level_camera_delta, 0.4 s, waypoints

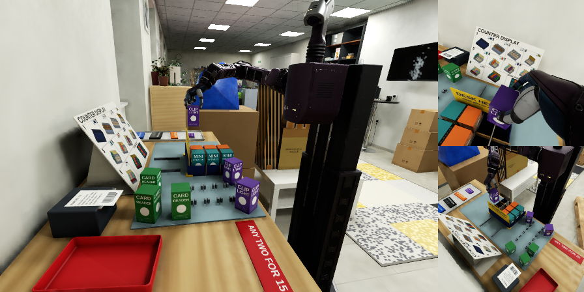R -111 126 958, 4 91 -41, -100 0 -8, 31, tips 13 9 104, 13 67 105, 5 38 53, -9 36 47, -18 35 43. Base. Camera 386, 1 30 95, 100 -4 0

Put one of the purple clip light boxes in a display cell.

R564573483500487499485t501516498i501485497m500500500r500500500l500500500 B500500500
